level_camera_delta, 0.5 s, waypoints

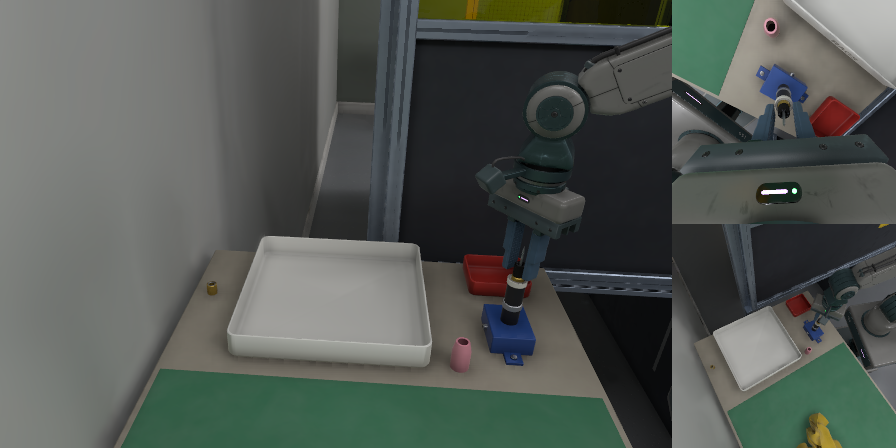R 264 398 648, -1 100 0, -55 -1 84, 25. Camera 523, 1 46 89, 100 -2 0

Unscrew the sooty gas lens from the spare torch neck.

R500500500499631501500
